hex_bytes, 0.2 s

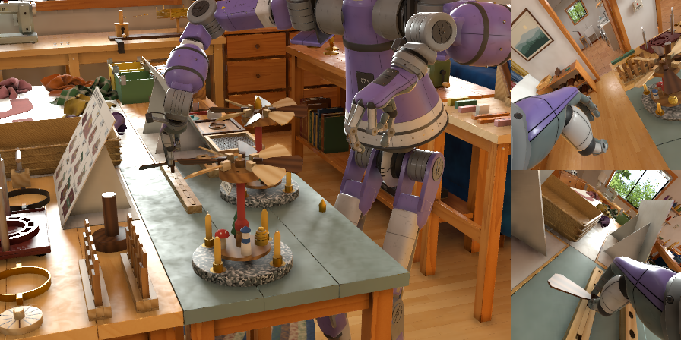R -259 641 1984, 0 100 0, -29 0 96, 0, tips 15 36 124, 17 57 125, 7 43 65, -10 41 57. L 204 373 1244, -2 100 0, 88 2 47, 44, tips 15 -17 124, 23 -76 125, 7 -76 125, -10 -40 66. Base. Camera 701, -1 32 95, 100 2 0

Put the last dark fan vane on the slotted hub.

80B7CB6868028037F0FFF80080080080080080080080080080080D7F68008008008008008008A9800800800800800800800800800800800800800800800
